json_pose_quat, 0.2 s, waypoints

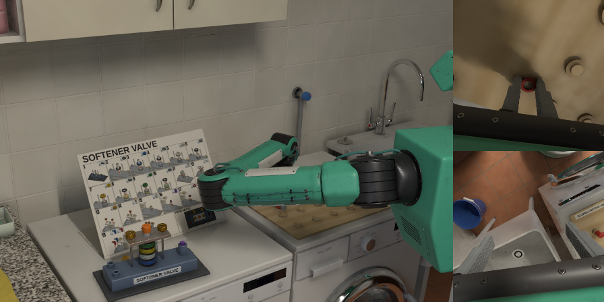R 461 -333 216, 0 0 -100, 0 100 0, 110. L 551 293 23, 0 -1 -100, -84 -54 0, 22. Base. Camera -1030 911 869, 90 -25 -37, -26 -97 2
{"right": {"position": [0.461, -0.333, 0.216], "rotation": [0.001, 0.000, -1.000, 0.000], "gripper": 0.110}, "left": {"position": [0.551, 0.293, 0.023], "rotation": [0.002, 0.879, -0.477, 0.002], "gripper": 0.022}, "base": [0.000, 0.000, 0.000]}

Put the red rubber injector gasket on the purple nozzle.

{"right": {"position": [0.460, -0.333, 0.216]}, "left": {"position": [0.549, 0.296, 0.037], "rotation": [0.001, 0.879, -0.477, 0.002], "gripper": 0.011}}
